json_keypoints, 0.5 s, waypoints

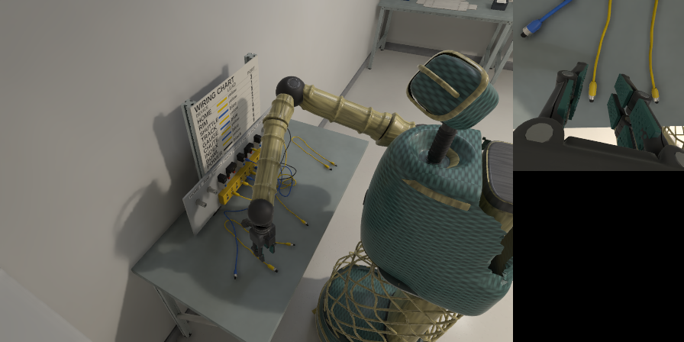R 484 275 82, -2 0 -100, -37 -93 1, 40. Base. Camera 192 824 1109, 35 -63 -70, -90 -44 -5
{"arm": {"points": [486.9, 275.0, 202.4, 495.5, 302.9, 82.2, 473.1, 247.4, 82.7]}, "base": [0.0, 0.0, 0.000]}

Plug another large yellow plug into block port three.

{"arm": {"points": [476.6, 287.8, 200.9, 480.4, 317.9, 80.7, 467.2, 257.6, 81.1]}}
